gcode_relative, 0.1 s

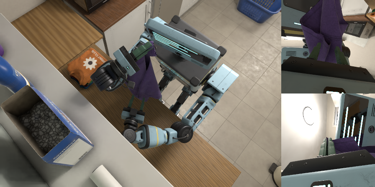R 360 -29 1560, -93 24 29, -23 27 -94, 3. L 434 -8 1202, -87 -48 -10, 48 -88 0, 47. Base. Camera 701 238 2134, -29 -26 -92, -69 73 2

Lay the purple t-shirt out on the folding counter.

T1 G91 G1 X0.0 Y0.0 Z0.0 A0.0 B0.0 C0.0 S5.2
T2 G91 G1 X-4.1 Y-1.6 Z-0.2 A0.0 B0.0 C-0.6 S46.6
